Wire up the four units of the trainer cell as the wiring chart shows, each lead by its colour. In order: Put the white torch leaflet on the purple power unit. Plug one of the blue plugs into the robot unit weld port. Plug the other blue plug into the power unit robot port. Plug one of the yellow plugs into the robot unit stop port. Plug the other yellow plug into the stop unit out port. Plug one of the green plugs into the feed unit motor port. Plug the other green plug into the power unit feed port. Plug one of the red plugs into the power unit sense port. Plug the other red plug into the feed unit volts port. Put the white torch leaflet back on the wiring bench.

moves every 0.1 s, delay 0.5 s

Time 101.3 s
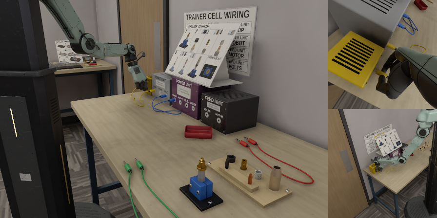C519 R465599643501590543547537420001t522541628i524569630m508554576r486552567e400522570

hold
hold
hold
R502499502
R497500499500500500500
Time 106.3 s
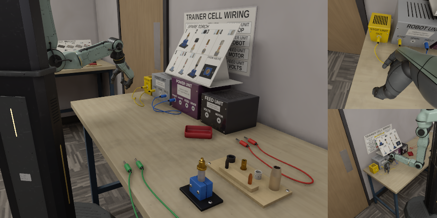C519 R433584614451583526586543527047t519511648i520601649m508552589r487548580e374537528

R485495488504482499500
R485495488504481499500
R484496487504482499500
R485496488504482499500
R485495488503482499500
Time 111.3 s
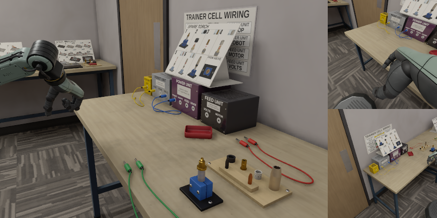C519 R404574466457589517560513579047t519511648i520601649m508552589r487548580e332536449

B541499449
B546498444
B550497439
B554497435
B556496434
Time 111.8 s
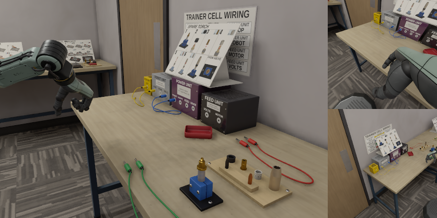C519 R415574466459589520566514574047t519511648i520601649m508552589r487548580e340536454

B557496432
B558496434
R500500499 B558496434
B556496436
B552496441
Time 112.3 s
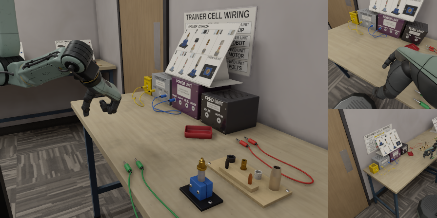C519 R447574459465589530582514556047t519511648i520601649m508552589r487548580e373536465

B549496445
B545497452
B539497459
B533498465
B527498473
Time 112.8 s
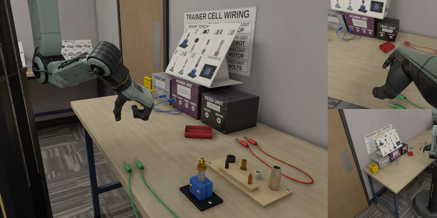C519 R474575446472589537592514536047t519511648i520601649m508552589r487548580e400536469

B519499481
B511499489
R499499501
hold
hold
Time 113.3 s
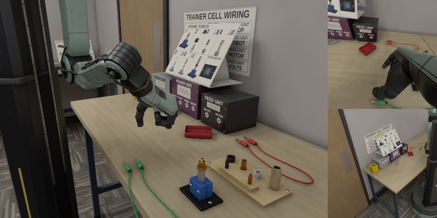C519 R494575431479589541597514519047t519511648i520601649m508552589r487548580e428536466

hold
hold
hold
hold
R499500501
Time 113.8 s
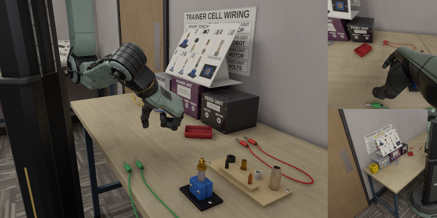C519 R496574429480589541598514517047t519511648i520601649m508552589r487548580e431536465

hold
R500500500
R499502499
R492509494498497501500
R485516489497494503500
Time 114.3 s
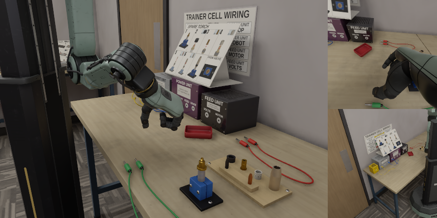C519 R496574429480589542598514517047t519511648i520601649m508552589r487548580e431536466

R481521485496493504500
R478524483496492504500
R476525483495491505500
R477524483495491505500
R480521485495492504500
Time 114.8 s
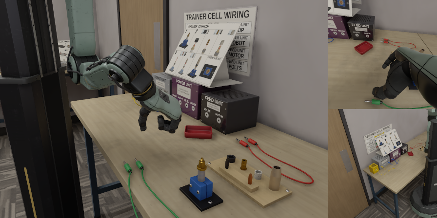C519 R492578426477589539597516521047t519511648i520601649m508552589r487548580e431537465

R484517488496493503500
R491509494
R498502498499499501500
hold
hold
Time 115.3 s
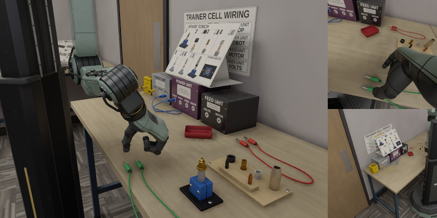C519 R480592417465590527591525534047t519511648i520601649m508552589r487548580e434537462

R503501504501500496500
R506503508503500492500
R507504510504500489500
R508505511504500487500
R509506512505500486500
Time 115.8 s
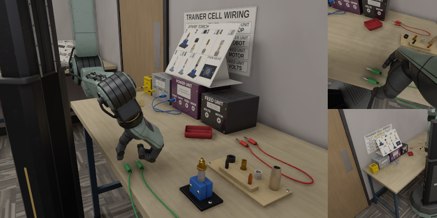C519 R477594415463590524589527536047t519511648i520601649m508552589r487548580e434537462

R509506512505500487500
R508505510504500488500
R506505508503500490500
R504508505502500495500
R501512502
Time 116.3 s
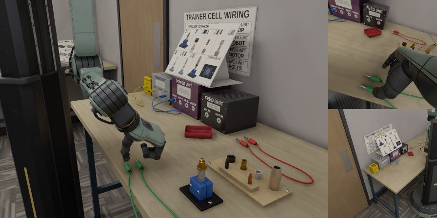C519 R482596421482593531592505538047t519511648i520601649m508552589r487548580e433537466

R502510500
R504507501
R509503504
R514501506
R516500506
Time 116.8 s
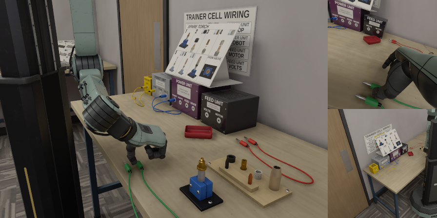C519 R486600425495593536592490538047t519511648i520601649m508552589r487548580e433536467

R515500506
R509500504
hold
hold
R500500500
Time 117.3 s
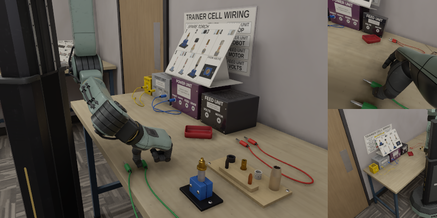C519 R491603427494593536592491538047t519511648i520601649m508552589r487548580e433536466

hold
R500500500500501500500t500503497i500497495
R498501499t500505492i500495492
R497503499500502501500i500496492
R496505498499504503500t500503494i501497492
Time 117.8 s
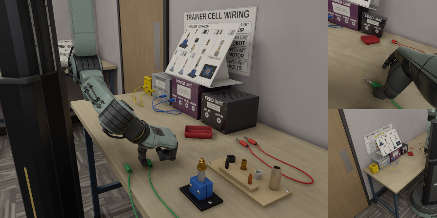C519 R494603428495593536592491538047t519511648i520601649m508552589r487548580e432537466

R494506498499505504500t502505491i502496492
R494506498499505503500t502506490i501496492
R494506498499505503500t502505491i501496494
R493507498499505504500t501504496i501496497
R494507498499505504500t501503499i501496499
